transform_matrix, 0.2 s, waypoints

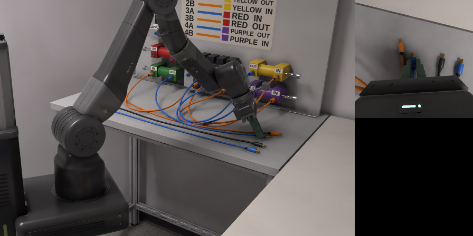R 655 -22 15, 41 -29 -87, -58 -81 0, 12. Base. Camera -150 -1106 565, 39 85 -36, 91 -41 4
matrix: 0.705 -0.579 0.408 0.655 -0.501 -0.815 -0.291 -0.022 0.501 0.001 -0.865 0.015; gripper: 0.012
base: 0.000 0.000 0.000

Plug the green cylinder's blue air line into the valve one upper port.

matrix: 0.708 -0.578 0.406 0.630 -0.501 -0.816 -0.289 -0.014 0.498 0.001 -0.867 0.057; gripper: 0.000
